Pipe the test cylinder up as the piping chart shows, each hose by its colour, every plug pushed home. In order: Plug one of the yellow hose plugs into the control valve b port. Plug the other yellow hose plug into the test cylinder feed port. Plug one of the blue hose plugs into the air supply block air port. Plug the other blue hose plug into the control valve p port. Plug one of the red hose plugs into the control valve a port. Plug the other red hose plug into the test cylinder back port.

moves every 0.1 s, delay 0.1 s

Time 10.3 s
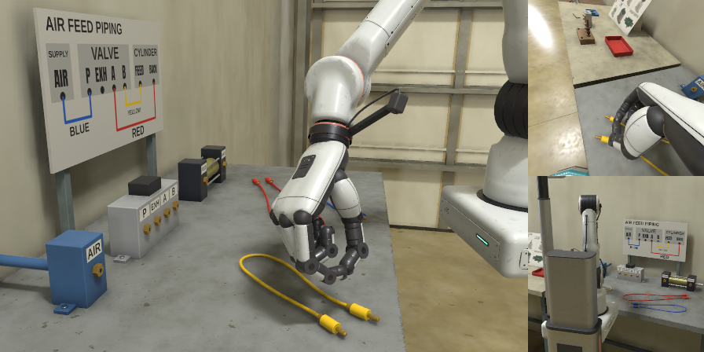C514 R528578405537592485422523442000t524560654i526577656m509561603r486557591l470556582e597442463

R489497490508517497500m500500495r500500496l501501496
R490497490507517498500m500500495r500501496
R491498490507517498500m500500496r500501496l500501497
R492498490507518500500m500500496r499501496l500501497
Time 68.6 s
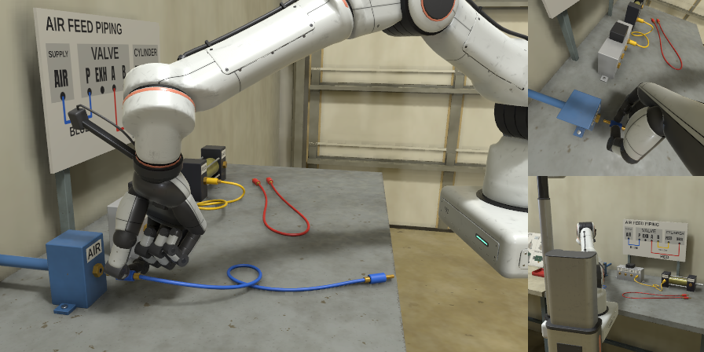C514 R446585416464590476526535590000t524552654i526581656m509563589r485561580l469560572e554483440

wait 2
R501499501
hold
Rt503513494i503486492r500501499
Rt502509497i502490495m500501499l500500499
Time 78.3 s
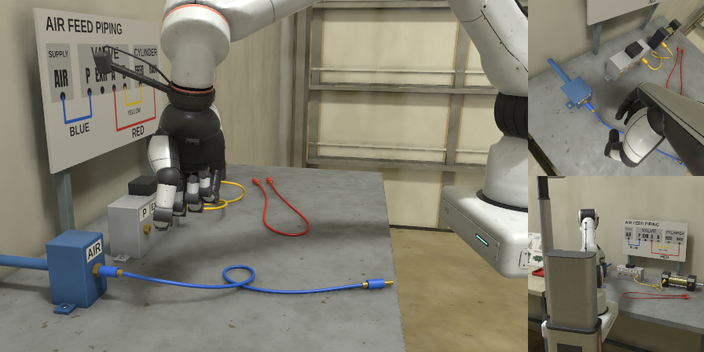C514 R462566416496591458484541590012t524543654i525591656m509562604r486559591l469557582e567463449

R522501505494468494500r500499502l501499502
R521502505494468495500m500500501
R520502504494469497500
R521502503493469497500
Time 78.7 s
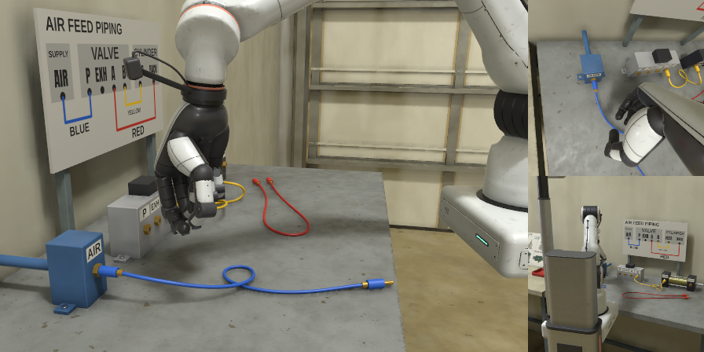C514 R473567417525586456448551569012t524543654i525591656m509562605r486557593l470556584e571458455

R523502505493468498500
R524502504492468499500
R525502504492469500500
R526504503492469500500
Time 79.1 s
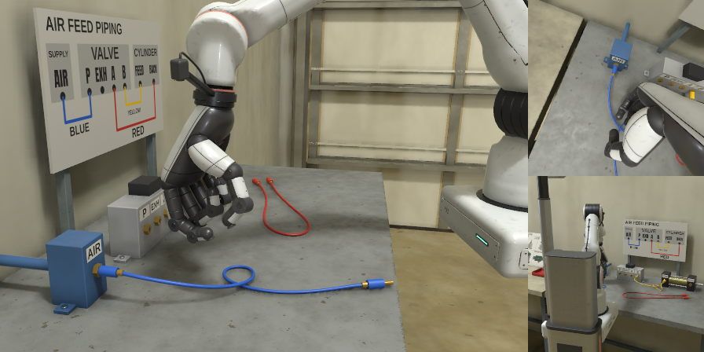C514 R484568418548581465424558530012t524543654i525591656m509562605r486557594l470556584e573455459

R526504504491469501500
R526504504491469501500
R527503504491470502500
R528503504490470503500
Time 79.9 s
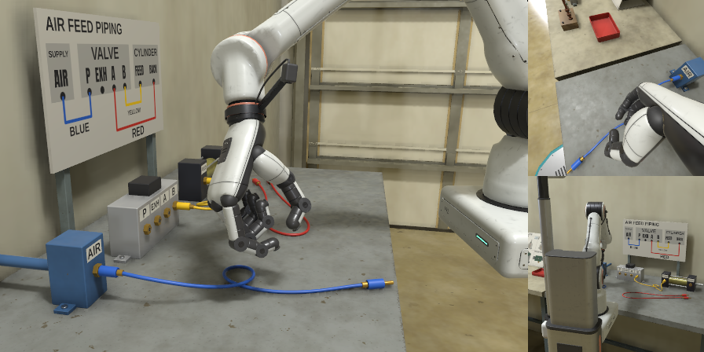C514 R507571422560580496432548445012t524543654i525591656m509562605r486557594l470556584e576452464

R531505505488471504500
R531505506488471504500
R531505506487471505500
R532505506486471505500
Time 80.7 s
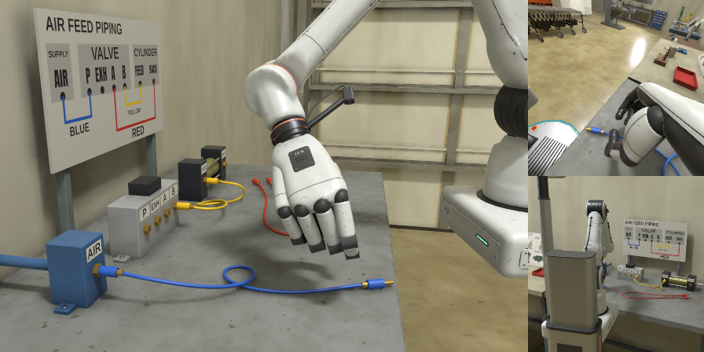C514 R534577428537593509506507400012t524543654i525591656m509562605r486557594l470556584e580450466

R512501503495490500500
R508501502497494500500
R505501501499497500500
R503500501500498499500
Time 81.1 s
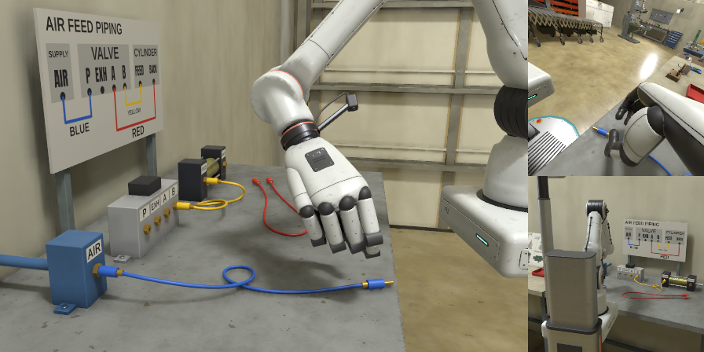C514 R538578429533594507520500402012t524543654i525591656m509562605r486557594l470556584e580450466

hold
R501499500
R501499500499500500500
hold
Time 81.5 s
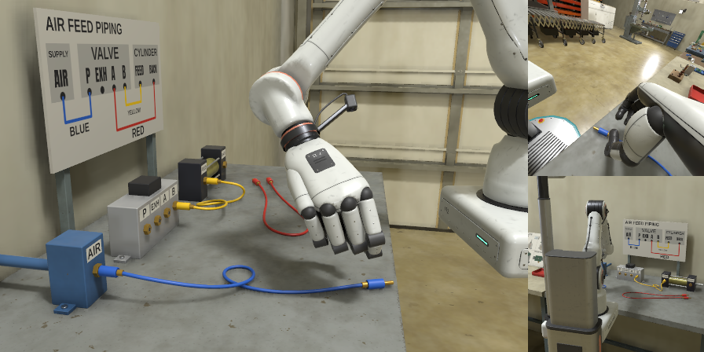C514 R539578429534594508522500402012t524543654i525591656m509562605r486557594l470556584e580450466

R501499500500500500500
R501499500
R502500501
R505509502500501500500
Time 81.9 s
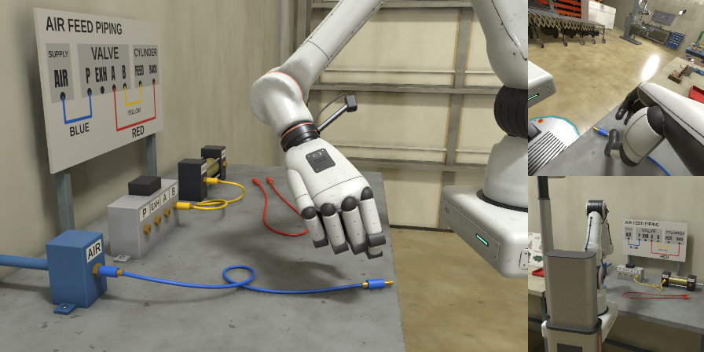C514 R539578429534594507522500402012t524543654i525591656m509562605r486557594l470556584e580450466

R509520502500502500500
R511525502500503501500
R511525501
R509523502500501501500
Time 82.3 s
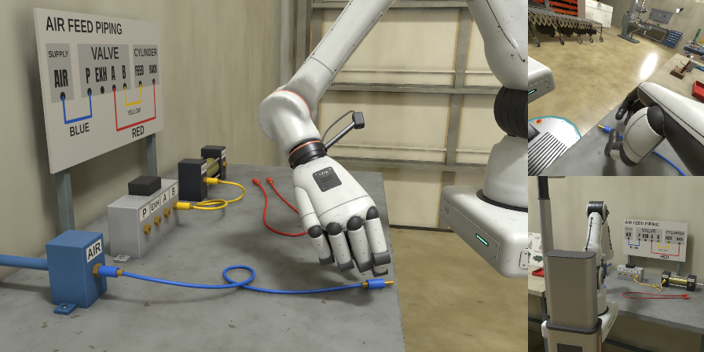C514 R542587429534594506518500402012t524543654i525591656m509562605r486557594l470556584e577452466

R507518502500501501500
R505512501
R504507501t500501500i500499500
R502504501t500505500i500496500
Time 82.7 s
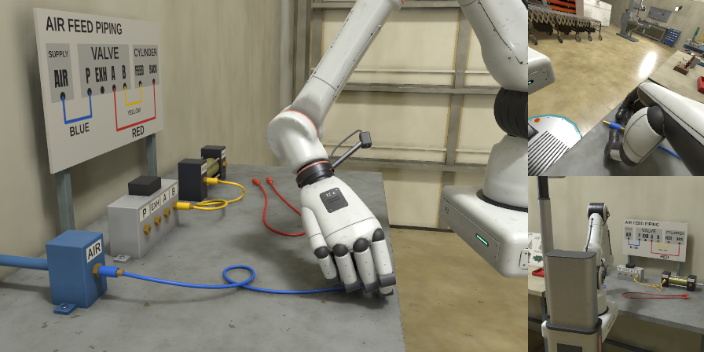C514 R545594429534594506517500402012t524543654i525591656m509562605r486557594l470556584e574454465

hold
Ri501495500
Rt500502500i501495500
Rt500502500
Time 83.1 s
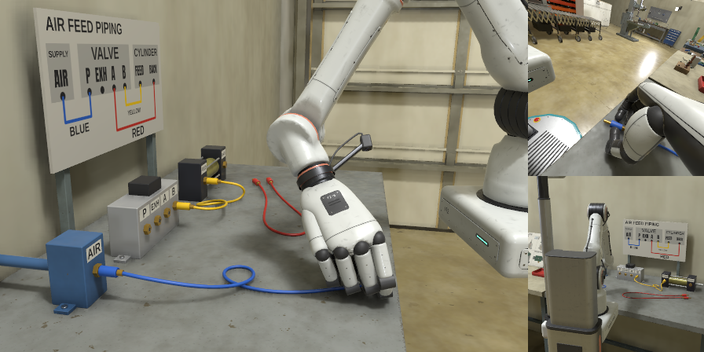C514 R545595429533594506517500402005t525548654i525586656m509562605r486557594l470556584e573454465

Rt500502500i500495500
Rt500503500i500495500
Rt500500499i500499499
R501499501t501506496i501494496m500500497r500500498l500500498
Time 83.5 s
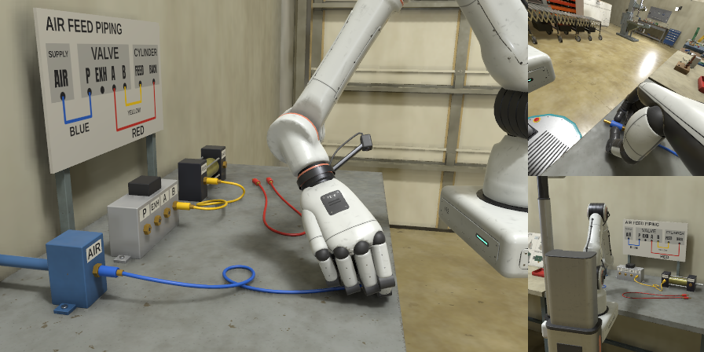C514 R545595429533594506517500402002t524549655i526582657m509562605r486557594l470556584e573454465

R501498501t501512494i502489493m500499495r500500496l501500496
R501495500t502515494i503486493r500500496
R501493500m500500495r500500496l501501496
R501488501t502515494i502486493m500500495r500500496l501501496
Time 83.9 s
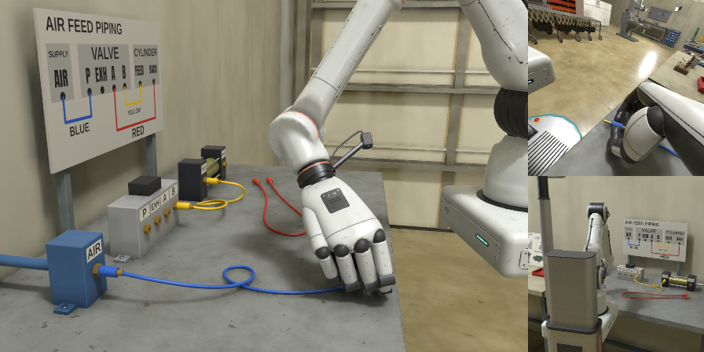C514 R545594429533594506517500402000t524551653i526581655m509561601r486557590l470556581e574454466

R501484501m500500496r500501496
R499479502t502515493i502485493m500500496r500501496l500501497
R497476502m500500496r500501496l500501497
R495477502m500500496r500501496l500501497
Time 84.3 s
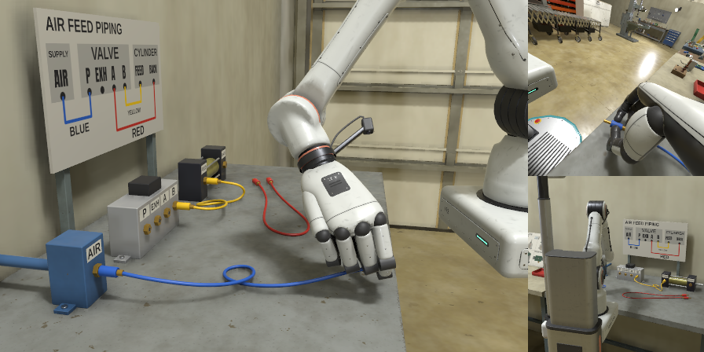C514 R545588430533594506517500402000t524551654i526581656m509561595r486558585l470557577e578451466

R495480502m500501496r500501497l500501497
R498488502500500499500
R500495501m500502498r499502498l500501499
hold
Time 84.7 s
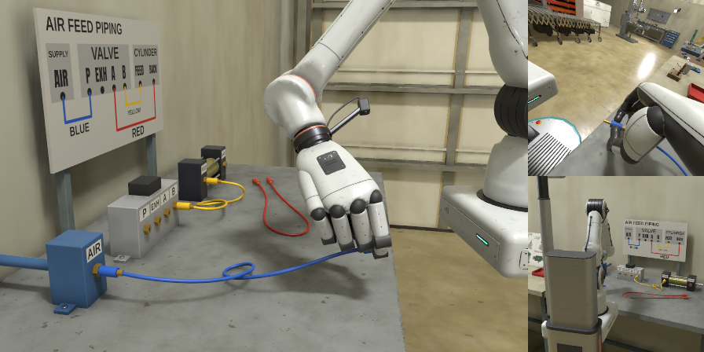C514 R543580430533594506517500402000t524551654i526580656m509562590r486559581l469559573e583448467

hold
hold
R493499503504508498500
R485498505509516497500
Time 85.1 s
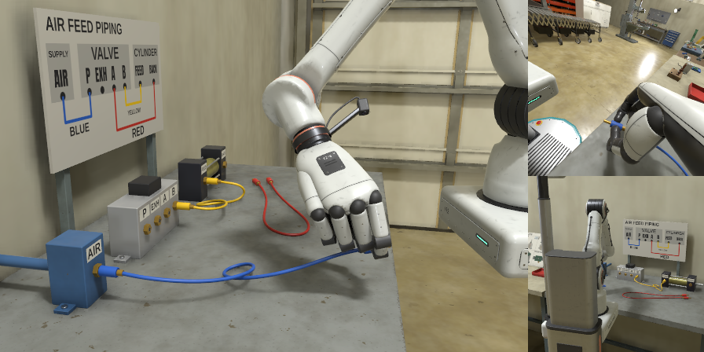C514 R543580430533594506517500402000t524551654i526580656m509564589r486560580l469559572e582448467

R478496506513523496500
R476495507515527496500
R474495507515529496500
R473495507515530497500
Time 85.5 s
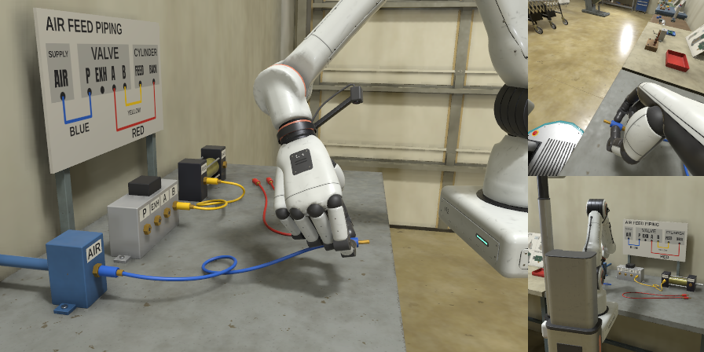C514 R533578433544589511480521404000t524551654i526580656m509564589r486560580l469559572e583448468

R473495508514530498500
R474494509514530498500
R474494510514531499500
R474495509513531500500
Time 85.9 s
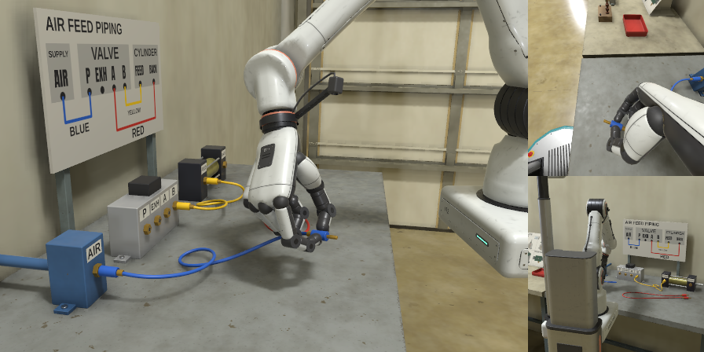C514 R521576436554584506442542430000t524551654i526580656m509564589r486560580l469559572e583448468

R474496509512532500500
R475497509512531501500
R476497510512531501500
R475496510511531502500
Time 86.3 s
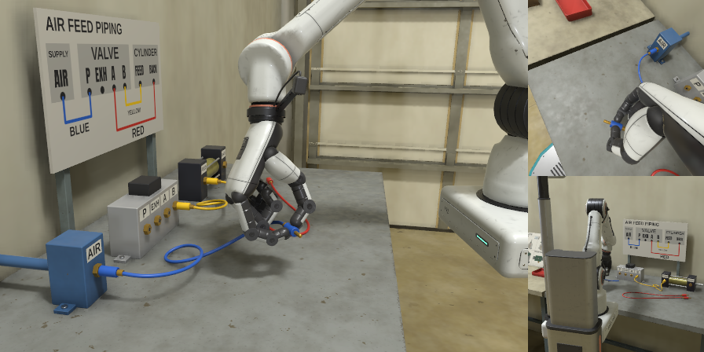C514 R509575439556583493419553474000t524551654i526580656m509564589r486560580l469559572e584447468

R476496511510531503500
R477496512510532503500
R478495512509532504500
R479496512509532505500
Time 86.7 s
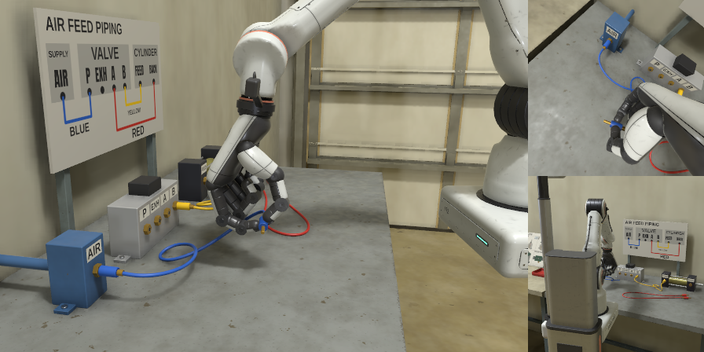C514 R499574443549585481416552517000t524551654i526580656m509564589r486560580l469559572e584448467

R480497511509532505500
R480498510509532506500
R480498510508532507500
R481499509508532507500
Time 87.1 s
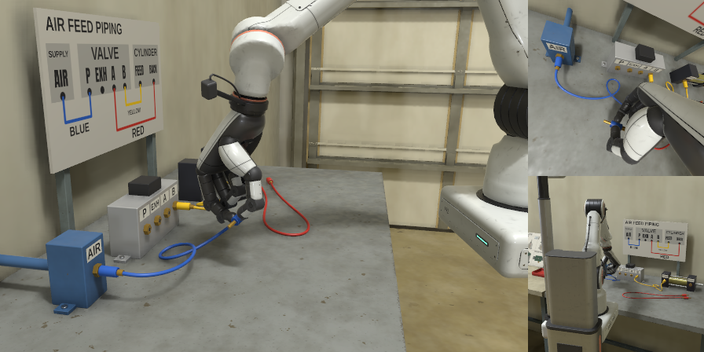C514 R487573448527592470436540566000t524551654i526580656m509564589r486560580l469559572e583448465

R482500509508532508500
R484501509508532509500
R484503509507532510500
R483506509507531511500
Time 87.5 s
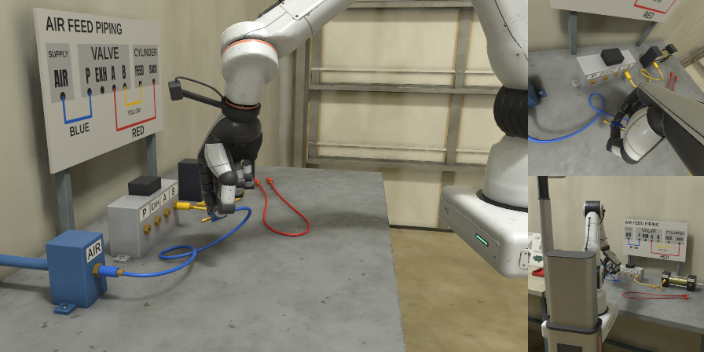C514 R477574452501596473473526593000t524551654i526580656m509564589r486560580l469559572e579451462

R482512509507530512500
R480517509507529512500
R474521509506524510500
R470520510504517507500
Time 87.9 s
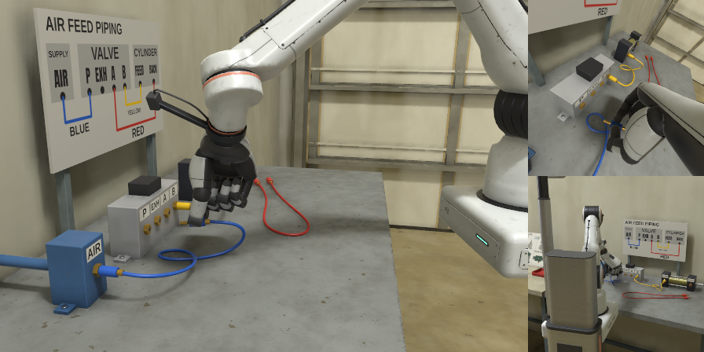C514 R468579456477596486509517598000t524551654i526580656m509564589r486560580l469559572e570458457

R474514508502509504500
R481506506
R489500504
R494499503
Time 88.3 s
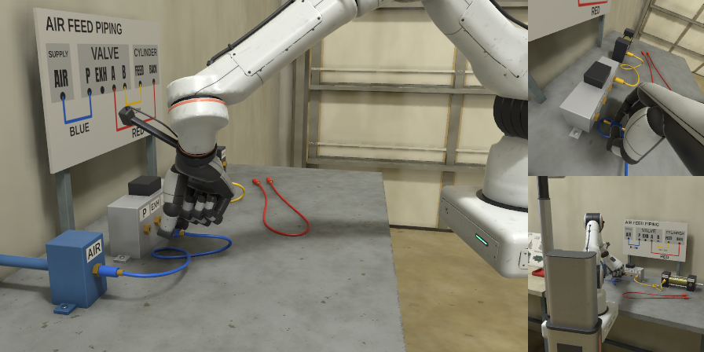C514 R455585460469595494524514596000t524551654i526580656m509564589r486560580l469559572e559469454

R497499502
R498499502
hold
hold
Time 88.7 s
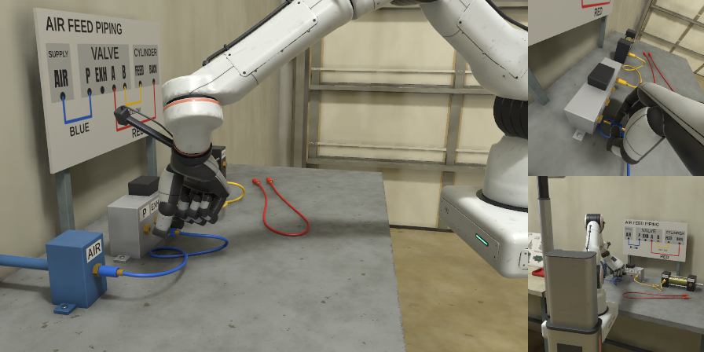C514 R454585461469595494524514596000t524551654i526580656m509564589r486560580l469559572e558470454

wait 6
R500498501
R499497501
hold
hold
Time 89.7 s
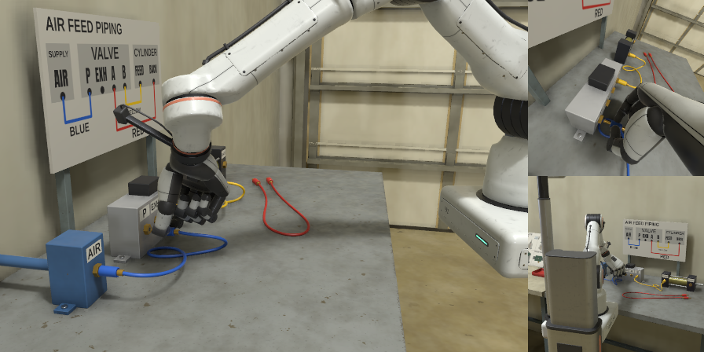C514 R453585461469595494524514596000t524551654i526580656m509564589r486560580l469559572e558470455

hold
R500499501
hold
R501499501
hold
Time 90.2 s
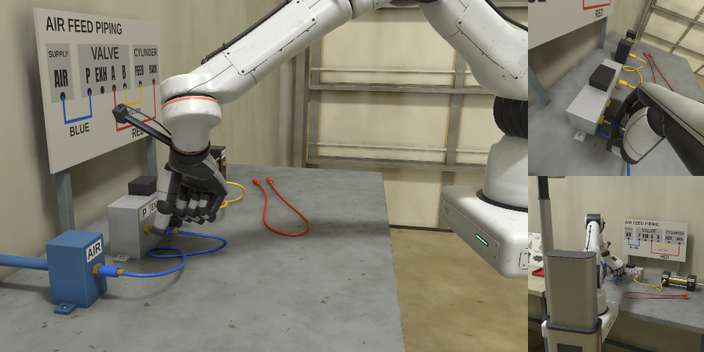C514 R453585461469595494524514596000t524551654i526580656m509564589r486560580l469559572e558471455

hold
Rt502514494i503486492r500501499
hold
hold
R499499501
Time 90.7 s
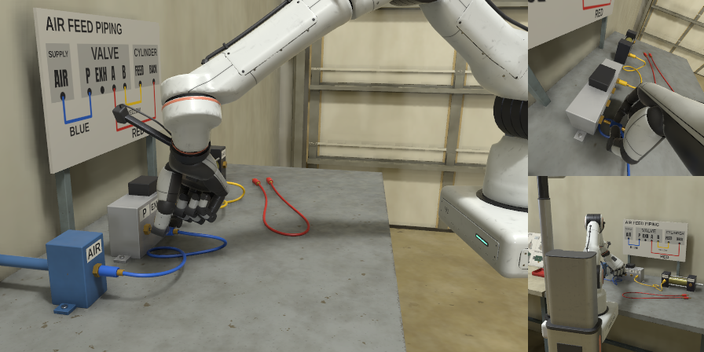C514 R453585461469595494523514596000t525551654i526580656m509564589r486561580l469559572e558471455

R498499501
R498499501
R499499501
R499499501
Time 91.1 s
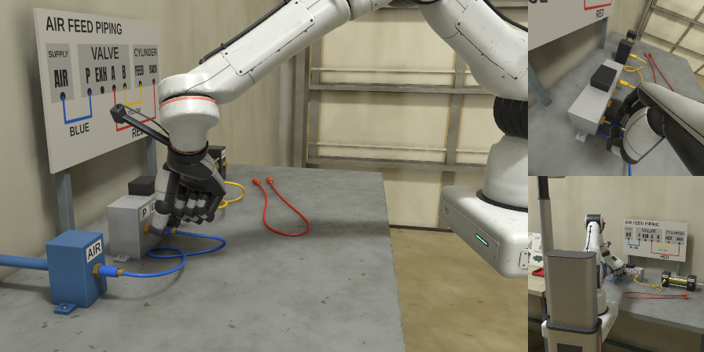C514 R452585461469595494524514596000t525551654i526580656m509564589r486561580l469559572e557471455

R499499501
hold
hold
R500499501
R499499501
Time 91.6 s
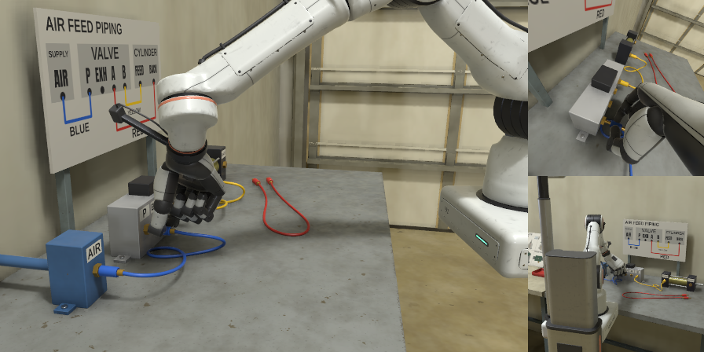C514 R452585461469595494524514596000t525551654i526580656m509564589r486561580l469559572e557472455

R499499501
R499499501
hold
hold
R499500501500499501500
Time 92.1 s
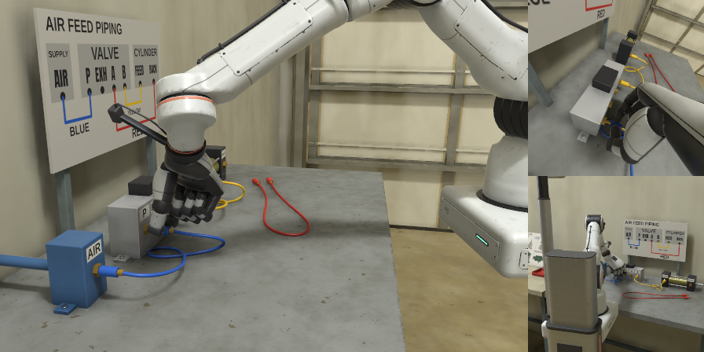C514 R451584461469595494524514596000t525551654i526580656m509564589r486561580l469559572e557472455

R498500501500498502500
R497499502t503515493i503485491
R495498502501499501500
R493499502
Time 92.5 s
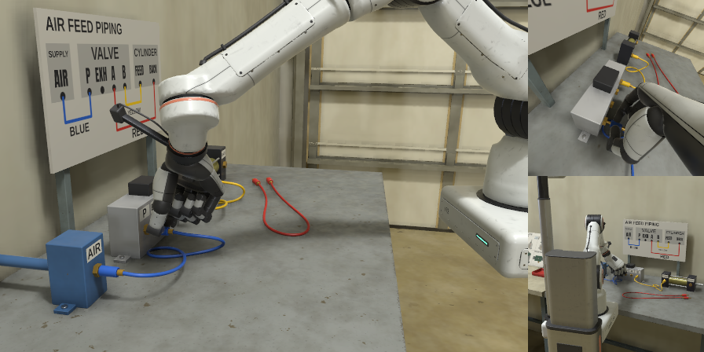C514 R450585461467594494522514597000t525552654i527580656m509564589r486561580l469559572e557471455

R492499501
R491498502
R490498502
R489498502
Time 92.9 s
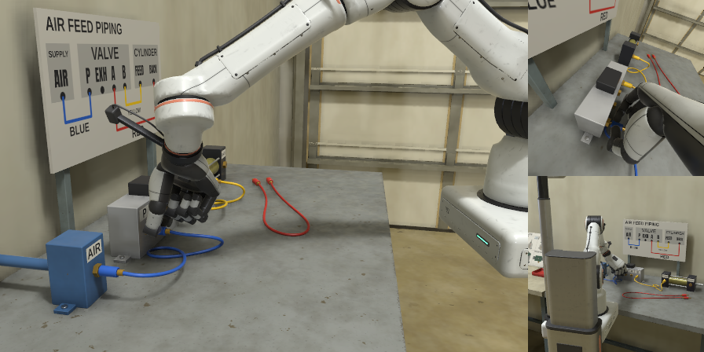C514 R449585462467594494522514597000t523552654i527580656m509564589r486561580l469559572e556473455

R491499502t503514493i501485492
R493499501
R493499501
hold
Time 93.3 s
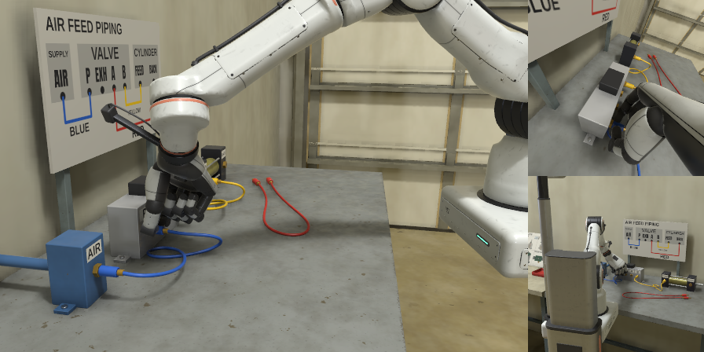C514 R447585462467594494522514597000t521552653i526581656m509564589r486561580l469559572e555474455

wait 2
R496499501
R498499500t504511495i502488494
R499499500500500500500t501504498i501496498
Rt500499500i500501500
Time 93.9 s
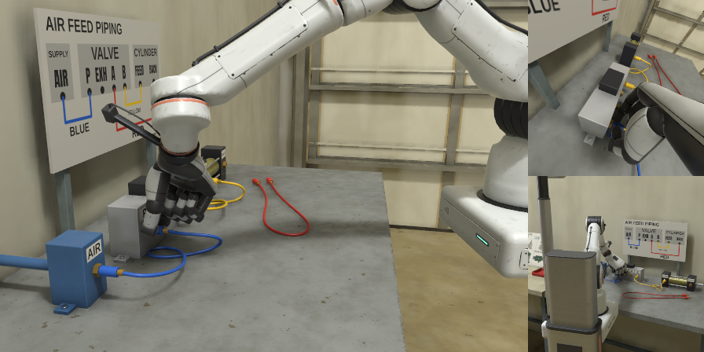C514 R447584462467594494522514597000t521552653i526581656m509564589r486561580l469559572e555474455

Rt500498500i500501500
R500500501t500498500i500501500
Rt500497500i500502500
Rt500494500i499507500m500499502r500499502l500499502
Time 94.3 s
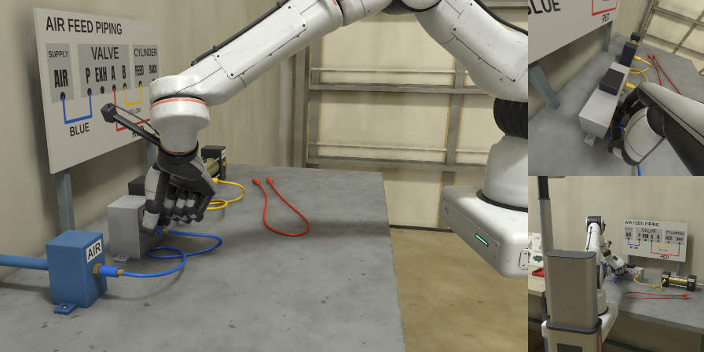C514 R447584462467594494522514597002t521550653i526583656m509564589r486561580l469559572e555474455

Rt502491501i499511500m500499508r500496505
Ri499508500m500499508r500497509l501497507
Rt502496501m500500509r500499506l501498504
Ri500499500m500500508r500500504l501497505
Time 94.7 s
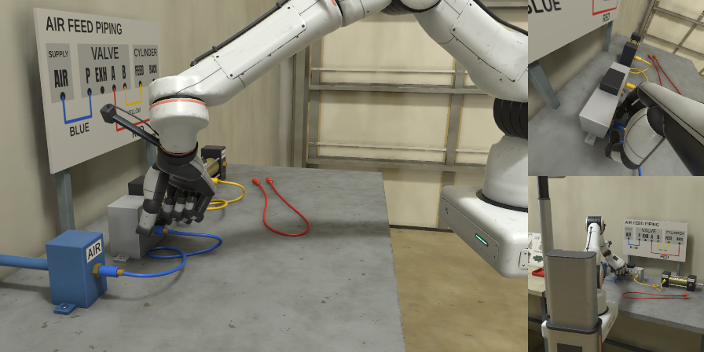C514 R447585462467594494522513597015t523541654i524593656m509562597r486557587l469557577e555474455

Rt501500500i500499500m500500507r500500503l501498504
Rr500500503
Rr500500503l501500502
R502496501r500500503l500501502
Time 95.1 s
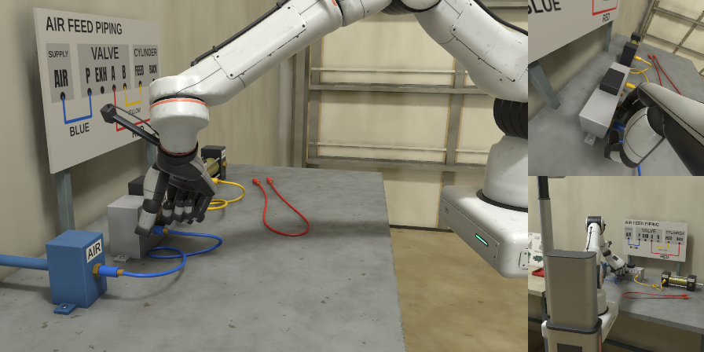C514 R447585462467594494522513597016t524541654i524593656m509562605r486557591l470554582e555474455

R508483499
R517468498l500501502
R530460499500501500500
R539463506500504499500t500502500i500498500
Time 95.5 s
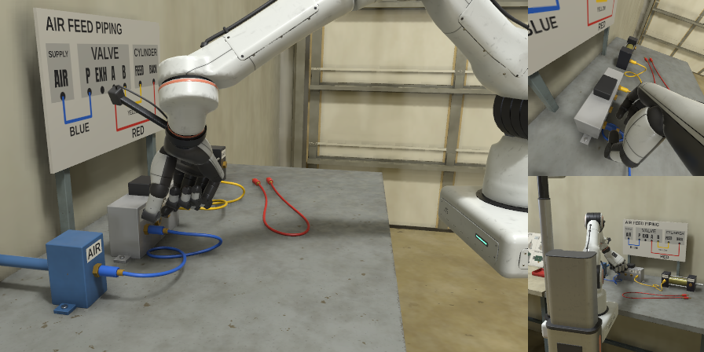C514 R450577461466594494522514597016t524541654i524593656m509562605r486557593l470555584e560468455

R538472526501509498500i500498499
R530485547502513496500i500498500
R524495559502516495500i500498499l500500499
R520500562502516496500t501504499i501496499m500500496r500500496l500500497
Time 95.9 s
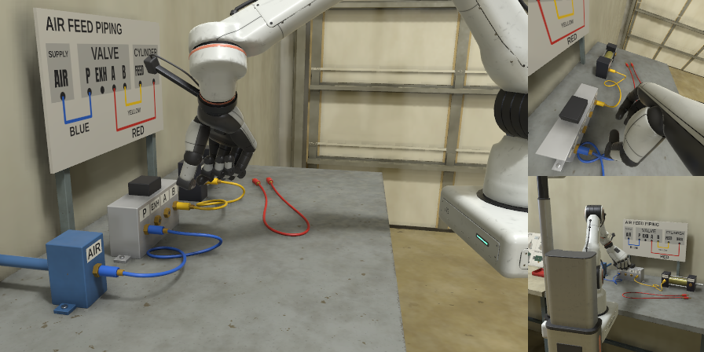C514 R465565472468595499533512594013t524542654i525591656m509562605r486557593l470556585e571457460

R518503562503516496500t501500500i500499500m499500500r500500501l501500500
R518505561503516496500t500502500i500498500m500500499r500500499l501500500
R519506563503516497500t500498501i500502501m500500503r500500502l500500502
R519506563503516498500
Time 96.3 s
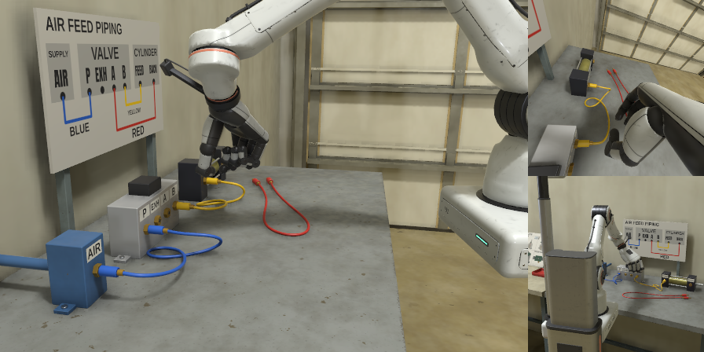C514 R474567503474596510557507582010t524544654i525589656m509562604r486557593l470556584e569457469

R519505564503516498500
R518505564503515498500i499500500
R518506562503514499500
R518507561504515500500
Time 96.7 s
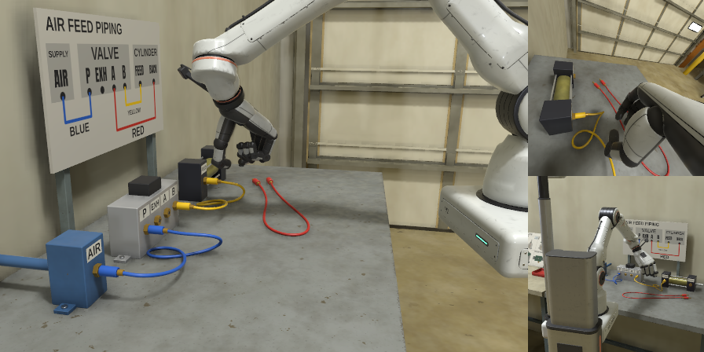C514 R482569528479596517573503569012t524543655i525591656m509562606r486557594l470556585e566460479

R519506560504514500500
R520506561504513500500
R520509561504513500500
R518511558504512501500
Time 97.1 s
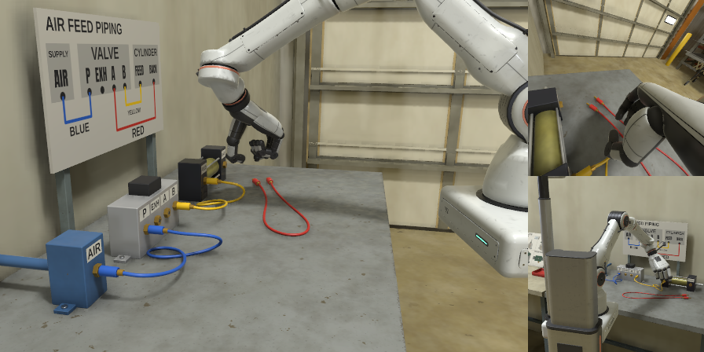C514 R491572558485595526587501550013t525542655i525591656m509562606r486557594l470556585e563465491

R514510545503509501500
R510508530502506501500
R506505516502504500500
R504503510502502500500
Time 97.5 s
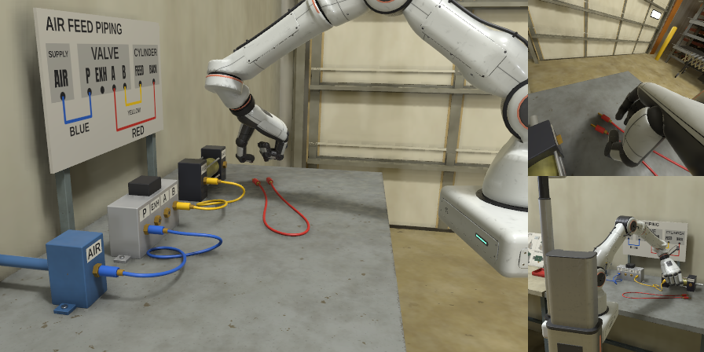C514 R496577576487595530592500539013t525542655i525591656m509562606r486557594l470556585e561472501

R502502504
R502500502
hold
R501499500
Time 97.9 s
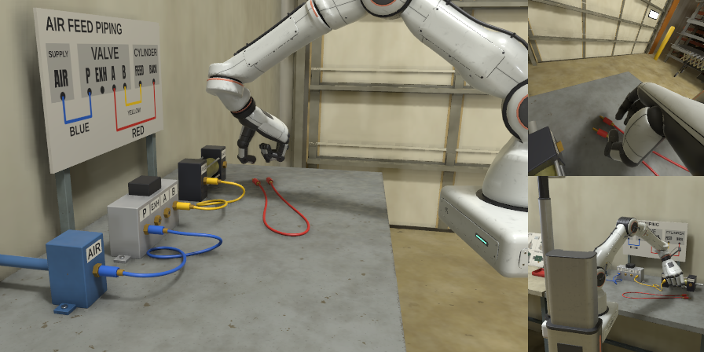C514 R497578579488594531593500537013t525542655i525591656m509562606r486557594l470556585e560473502

hold
R501499499500501500500
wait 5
R501499498
hold
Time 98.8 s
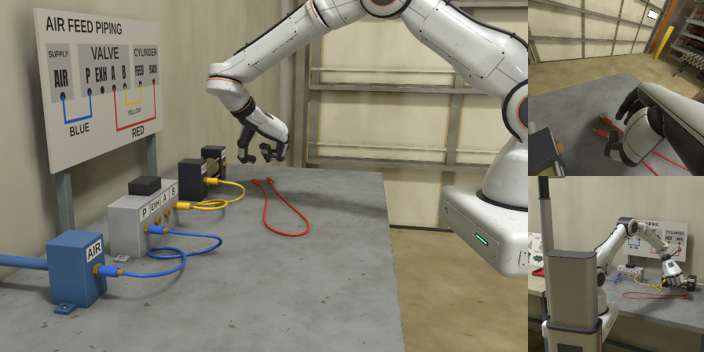C514 R497578579488594532593500537013t525542655i525591656m509562606r486557594l470556585e560474503

R500499499
hold
hold
R499511503501497500500
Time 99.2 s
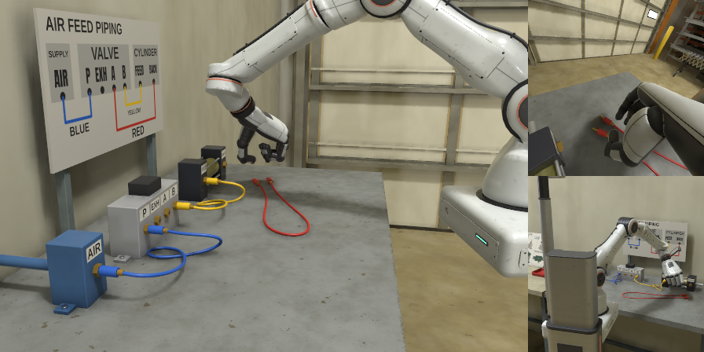C514 R497578579488594532593500537013t525542655i525591656m509562606r486557594l470556585e560474502

R497522508501495501500
R497528509500495501500
R496525509500496500500
R497519507500497500500
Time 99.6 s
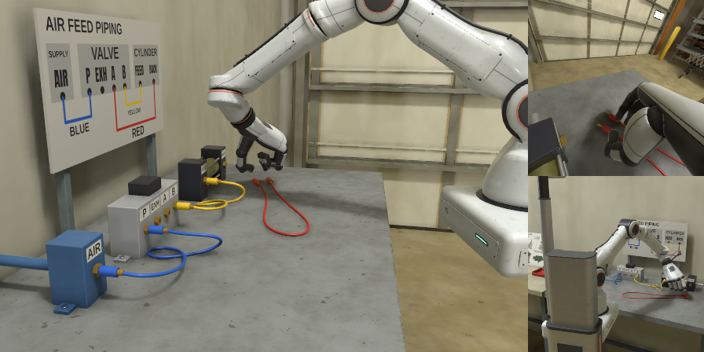C514 R496585581486594532591500541013t525542655i525591656m509562606r486557594l470556585e558477504

R497513505
R496507502
R493505498
R491504496
